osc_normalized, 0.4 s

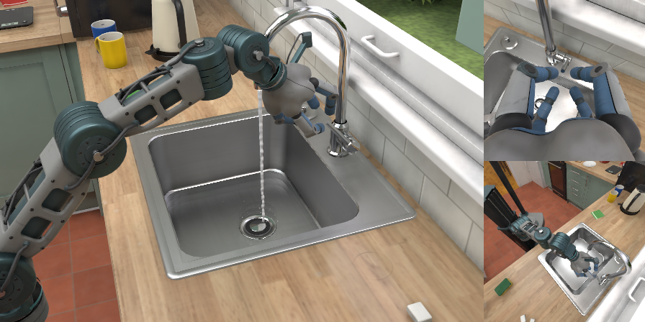R 599 -503 1076, 61 -29 -74, -76 -49 -44, 37, tips 0 -28 157, 28 0 158, 0 28 158, -28 0 158. Camera -303 -834 1623, 72 40 -57, 46 -89 -4

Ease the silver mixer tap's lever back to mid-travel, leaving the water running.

[0.183, -0.090, -0.210, 0.000, 0.000, 0.000, 0.83, 0.000, 0.027, -0.013, -0.052, 0.000, -0.021, 0.000, -0.051, -0.020, 0.048, 0.000, -0.021]
